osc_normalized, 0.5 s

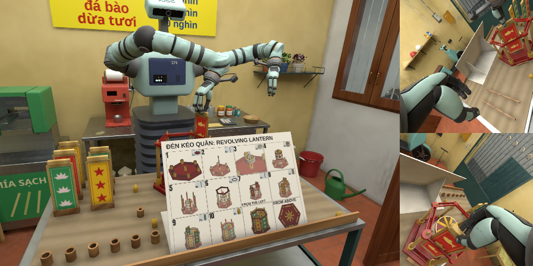R 439 36 296, 2 -3 -100, 40 -92 4, 7, tips 13 29 105, 18 48 105, 4 49 105. L 410 367 350, 0 0 -100, -87 50 0, 29, tips 12 -19 104, 17 -60 106, 3 -60 105. Base. Camera 1237 -321 510, -87 38 -33, 39 92 3

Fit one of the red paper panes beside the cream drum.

[0.000, -0.003, -0.078, 0.000, 0.000, 0.000, 1.00, 0.000, 0.000, 0.000, 0.000, 0.000, 0.000, 0.000, 0.000, 0.000, 0.000, 0.000, 0.000, 0.000, 0.000, 0.000, 0.28, 0.000, 0.000, 0.000, 0.000, 0.000, 0.000, 0.000, 0.000, 0.000, 0.000, 0.000, 0.000]
